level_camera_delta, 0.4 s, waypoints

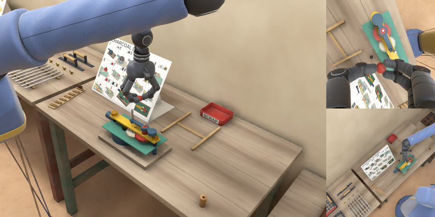R -69 695 1090, -4 100 -1, -95 -4 -31, 12, tips 0 -19 158, 15 14 160, -15 16 160. Base. Camera 889, 2 56 83, 100 -4 0

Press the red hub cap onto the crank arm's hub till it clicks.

R527514420499449500488t500507497i500494498m500491495 B500500500
